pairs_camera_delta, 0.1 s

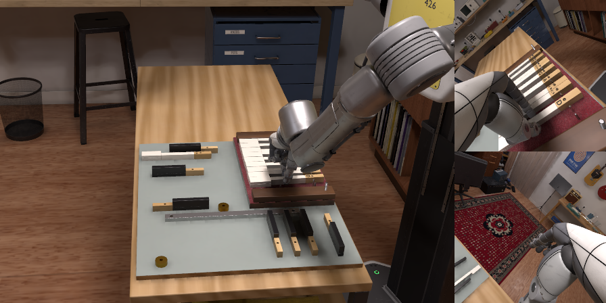R -107 -472 1399, -3 86 51, -93 16 -33, 104, tips 9 -10 133, 25 112 135, 7 113 135, -11 113 131. L 139 57 1405, -5 86 52, 13 52 -85, 3, tips 16 -36 135, 17 -63 136, 7 -49 68, -11 -47 60. Camera 810, 3 -86 -51

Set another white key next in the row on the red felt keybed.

R: position x=+0 y=+0 z=+0 rotation rx=+0.0 ry=+0.0 rz=+0.1 | L: position x=+0 y=+0 z=+0 grip=+1 thumb thumb_x=+0 thumb_y=+0 thumb_z=+0 index index_x=+0 index_y=+0 index_z=+0 middle middle_x=+0 middle_y=+1 middle_z=+0 ring ring_x=+0 ring_y=+1 ring_z=+0
